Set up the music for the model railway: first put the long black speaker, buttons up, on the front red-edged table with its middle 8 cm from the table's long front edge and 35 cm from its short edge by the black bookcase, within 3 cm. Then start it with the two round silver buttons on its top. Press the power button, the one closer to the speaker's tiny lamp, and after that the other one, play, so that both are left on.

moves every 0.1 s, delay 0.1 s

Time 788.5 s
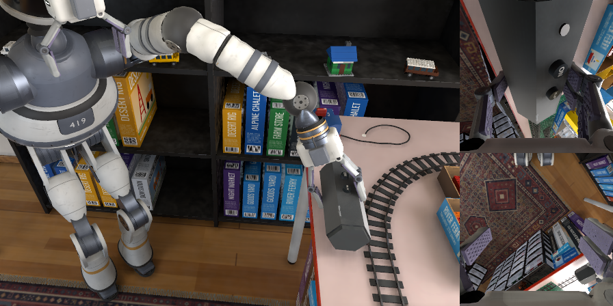C541 R434583411500600501577499563120e377548384 L559648390543582461586450490076e477575436

L509498521500505500500
L509500521500504500500
L509501521500503499500
L508503520500504499500
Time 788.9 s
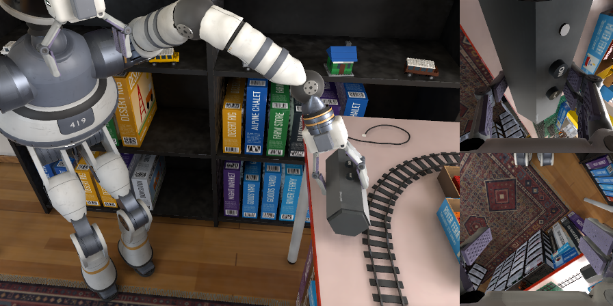C541 R434583411500600501577499563120e377548384 L562647398539581458585450484076e482572443

L507506518500504500500
L505506515500504500500e511502510
L504506511500503500500
L503506508500502499500
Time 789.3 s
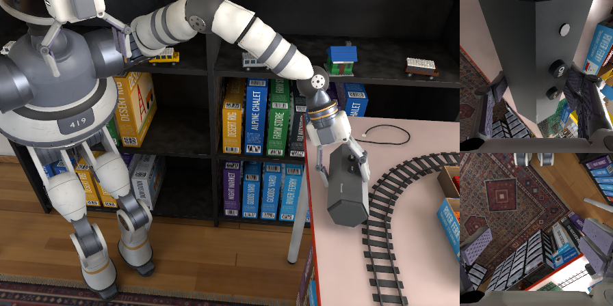C541 R434583411500600501577499563120e377548384 L566650405537581455584450479076e487572449

L502506506
L500505505500501500500
L500504503
L500503501
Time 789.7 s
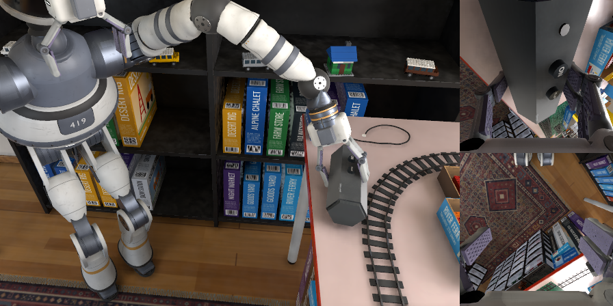C541 R434583411500600501577499563120e377548384 L567653408536581455583450477076e490573451

hold
hold
hold
hold
hold
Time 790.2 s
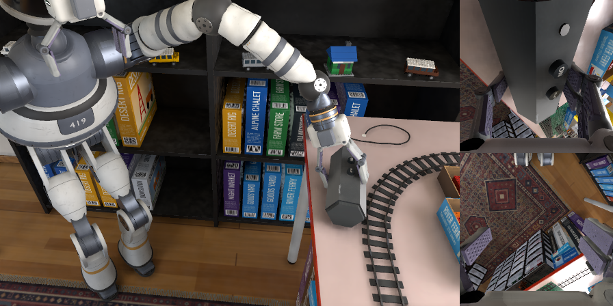C541 R434583411500600501577499563120e377548384 L567654408536582455583450477076e490573451

L500499500
L499501500
L499502500
L499502500
L500502500
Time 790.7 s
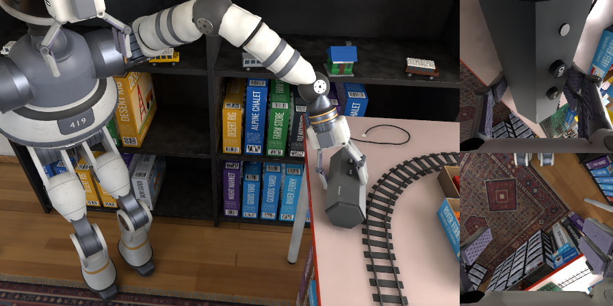C541 R434583411500600501577499563120e377548384 L567656408536582455583450476076e490574451

L500501500
L500500500
L500501501
hold
L500502501
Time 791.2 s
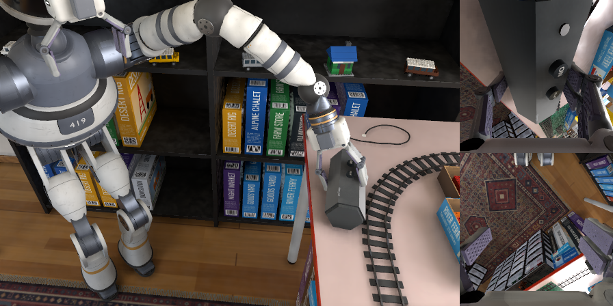C541 R434583411500600501577499563120e377548384 L567656408536581454583450477076e491575451

hold
L500499501
hold
hold
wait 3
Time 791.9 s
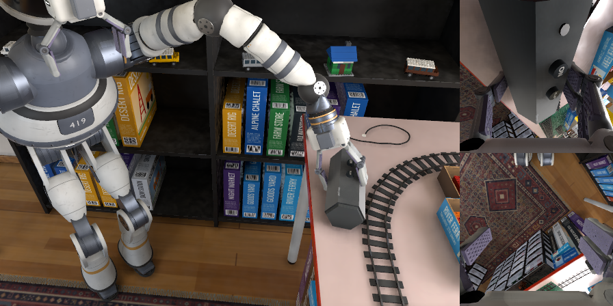C541 R434583411500600501577499563120e377548384 L567656408536581454583450477076e491574451

hold
L500498500
hold
hold
L500500500500500500523
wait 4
